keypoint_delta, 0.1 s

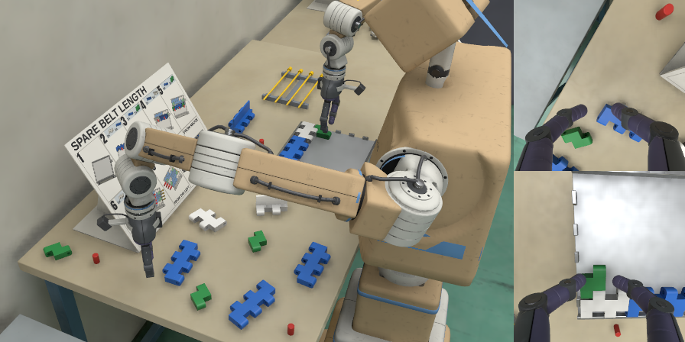R 199 875 1343, -2 100 -4, -43 -4 -90, 33, tips 0 -25 146, 0 24 147. L -226 892 835, 0 100 0, -19 0 98, 29, tips 0 23 146, 0 -23 146. Base. Camera 1830, 0 61 79, 100 0 0

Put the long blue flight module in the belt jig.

R477499515521502555474500453t500469500i500533500 L500500500499500504500500496t500500500i500500500 B500500500
